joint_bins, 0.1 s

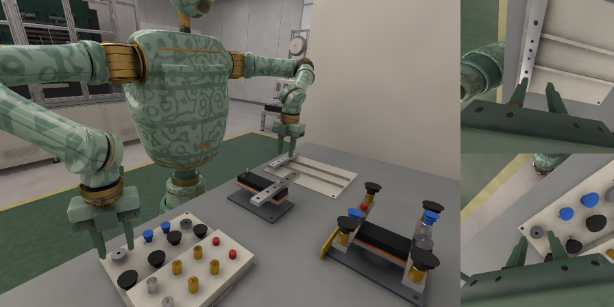R joints 102 82 -124 116 -123 76 -143, 353 -414 41, 1 0 -100, 38 93 1, 41. L joints 95 53 -110 125 103 -88 10, 368 216 78, 0 0 -100, 100 0 0, 37. Torso joints 365. Base. Camera 754 -508 393, -63 67 -38, 72 69 2

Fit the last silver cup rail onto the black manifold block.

128 128 128 128 128 128 128 95 124 139 126 131 121 131 121 85 128 128 128 128
